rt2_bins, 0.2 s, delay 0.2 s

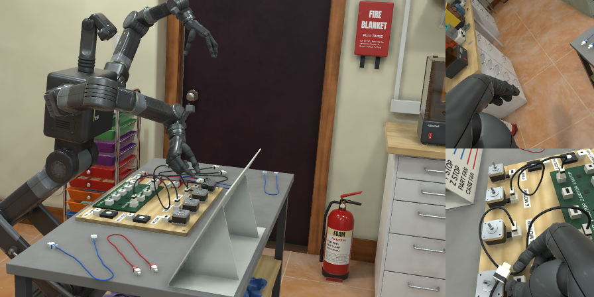R 557 -305 934, 70 -6 -71, -33 -91 -25, 4, tips 16 33 125, 15 61 126, 6 44 74, -10 40 66, -21 39 59. L 406 267 1261, 0 0 -100, -100 0 0, 96, tips 15 12 123, 21 -106 124, 4 -106 125, -13 -107 122, -28 -104 102. Base. Camera 1040 -2108 1498, -21 95 -25, 97 22 5

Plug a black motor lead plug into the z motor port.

0 123 131 162 114 166 138 217 128 124 128 127 133 128 128 128 128 128 128 128 128 128 128 127 128 128 128 128 128 0 128 128 128 128 128 128 128 128 128 128 128 128 128 128 128 128 128 128
